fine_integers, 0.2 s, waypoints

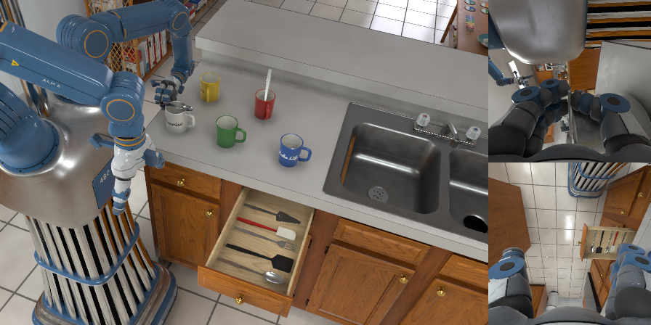R 400 -201 1286, 0 0 -100, 0 100 0, 115, tips 0 -72 116, 15 70 117, -15 70 117. L 131 402 981, 7 -99 -12, 0 12 -99, 0, tips 0 11 107, 15 -9 111, -15 -10 112. Camera 771 -715 1975, -19 68 -71, 94 34 7
39984,-20059,128574,-4,-31409,-1,11460,0,-7164,11575,1525,7045,11743,-1526,7045,11743,13121,40189,98052,-733,23153,-20496,0,0,1140,10685,1531,-877,11145,-1527,-1017,11168

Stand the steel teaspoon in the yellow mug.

40024,-20027,128559,-14,-31408,2,11460,0,-7162,11576,1525,7043,11744,-1525,7043,11744,13008,40356,99113,-790,23204,-20420,0,0,918,10501,1519,-524,10938,-1532,-514,10831
